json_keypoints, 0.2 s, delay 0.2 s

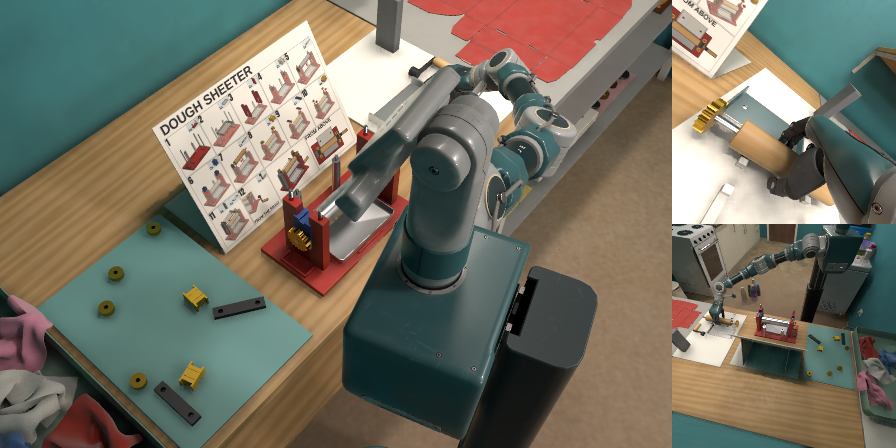R 248 -774 36, 17 -5 -98, 95 -27 17, 48, tips 15 12 125, 24 76 125, 7 75 126, -10 41 66, -21 39 60. Base. Camera -39 460 1220, 25 -55 -80, -91 -41 0
{"arm": {"points": [227.8, -768.6, 153.9, 215.8, -764.7, 29.8, 280.3, -783.5, 41.7], "thumb": [14.9, 12.3, 124.9], "index": [24.1, 75.9, 125.5], "middle": [6.6, 75.2, 125.7], "ring": [-9.7, 40.6, 65.7], "little": [-21.2, 39.3, 59.7]}, "base": [0.0, 0.0, 0.000]}

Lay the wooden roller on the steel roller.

{"arm": {"points": [227.9, -768.6, 153.8, 227.2, -768.0, 31.9, 268.9, -780.1, 39.5], "thumb": [14.9, 20.0, 124.9], "index": [24.0, 67.6, 125.5], "middle": [6.6, 65.5, 125.7], "ring": [-9.8, 40.6, 65.8], "little": [-21.1, 39.3, 59.7]}, "base": [0.0, -0.2, 0.000]}
